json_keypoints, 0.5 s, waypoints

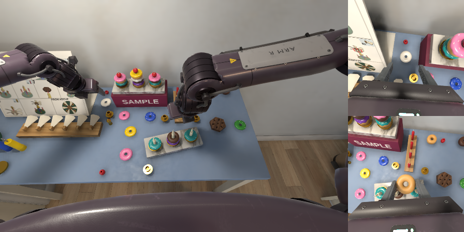R 449 -41 163, 42 9 -91, 21 -98 0, 50. L 602 346 123, 43 0 -90, 2 -100 1, 70. Base. Head -2 56. Camera 127 -1 633, 55 -2 -83, -4 -100 0
{"right": {"points": [399.2, -51.8, 271.8, 441.6, -7.2, 163.0, 456.4, -75.6, 163.2]}, "left": {"points": [550.6, 345.0, 231.2, 602.7, 300.7, 122.9, 600.7, 390.5, 122.4]}, "base": [0.0, 0.0, 0.000], "head": [-0.036, 0.979]}

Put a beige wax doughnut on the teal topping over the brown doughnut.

{"right": {"points": [348.5, 43.5, 252.8, 391.2, 86.5, 144.1, 405.3, 21.6, 144.2]}, "left": {"points": [550.4, 345.2, 231.2, 602.5, 300.9, 122.8, 600.5, 390.7, 122.4]}, "base": [0.0, 0.1, 0.000]}
